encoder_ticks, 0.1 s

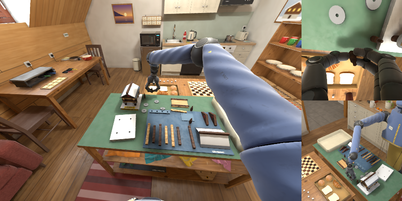R joints 102 2 -126 53 -63 33 55, 993 8 877, -1 10 -100, -3 100 10, 9, tips 0 -18 158, 15 13 160, -15 14 160. Torso joints 653. Base. Camera 144 -28 1481, 76 5 -65, 4 -100 -2
3203,2067,613,2655,1331,2422,2671,9,0,-18,158,15,13,160,-15,14,160,653,0,0,2048

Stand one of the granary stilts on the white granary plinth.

3213,2082,628,2693,1328,2405,2686,0,0,-13,156,15,10,158,-15,9,157,654,0,0,2048
